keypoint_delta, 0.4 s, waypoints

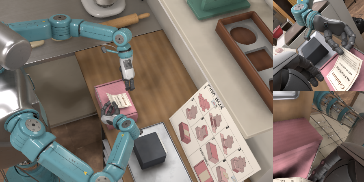R -39 1323 806, 0 21 98, -85 51 -11, 0, tips 16 34 125, 22 43 123, 5 49 125. L 25 1289 902, 0 100 0, -35 0 93, 37, tips 15 -21 124, 21 -73 125, 4 -73 125. Base. Camera 2353, 5 83 56, 100 -6 0

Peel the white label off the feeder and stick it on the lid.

R498506500t502508498i498495497m500499500 L500500500502500496499500504t500501500i500500500m500500500 B500500500
